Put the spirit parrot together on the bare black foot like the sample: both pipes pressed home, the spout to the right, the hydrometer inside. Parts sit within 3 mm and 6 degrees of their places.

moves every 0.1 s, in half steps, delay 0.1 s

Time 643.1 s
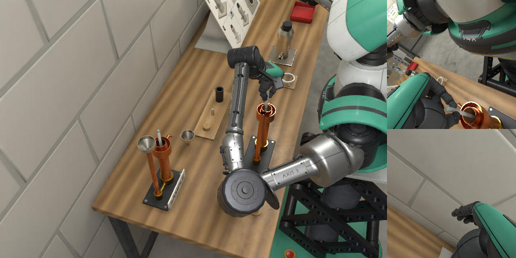C550 R505662533500600500406500534096t515488623i521606624m504606625r487607622l472604602e589668547 L547696443499600504422501438000t515463624i516443625m506456572r490460563l478461558e518676351

L501498492
L500498490
L500498488
L500500490t501498500
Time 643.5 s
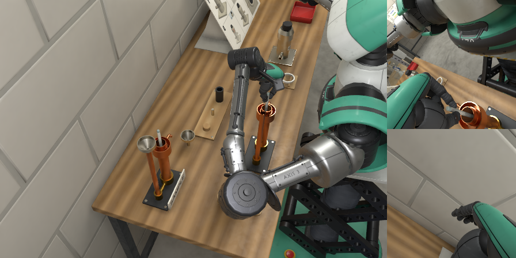C550 R505662533500600500406500534096t515488623i521606624m504606625r487607622l472604602e589668547 L547695441499600504422501437000t515463624i516443625m506456572r490460563l478461558e518676349

L499500492
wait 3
Lt500499500i500501500
Lt500501500i500501500
Li500499500
Lt500502500i500498500
Lt500502500i499497500
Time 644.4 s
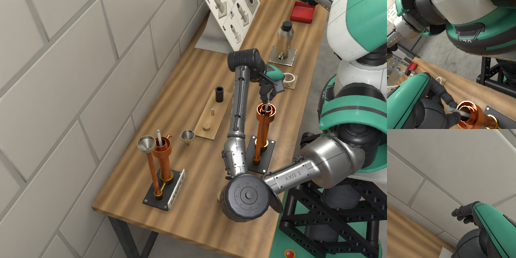C550 R505662533500600500406500534096t515488623i521606624m504606625r487607622l472604602e589668547 L547696440499600504422502438000t515464625i516443625m506456572r490460563l478461558e519677348

Lt500504500i499496500
L500498498t500506500i499494500m500500501r500500501l500500501
Lm500500502r500500502
Ll501500502
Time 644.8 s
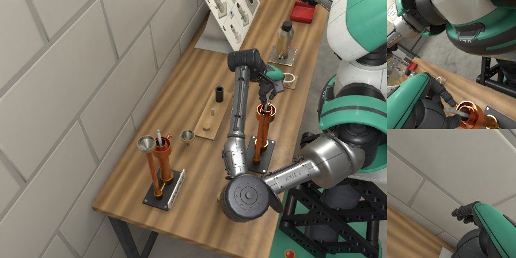C550 R505662533500600500406500534096t515488623i521606624m504606625r487607622l472604602e589668547 L547695440499600504422502438007t515469625i515438625m506456572r490460564l478461558e519677348

Lm500500501
Li500499500r500500501
hold
hold
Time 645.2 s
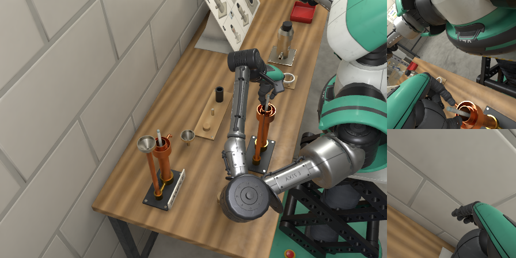C550 R505662533500600500406500534096t515488623i521606624m504606625r487607622l472604602e589668547 L547695440499600504422502438010t515471625i515436625m506456574r490460566l479461560e519677348

hold
hold
hold
hold
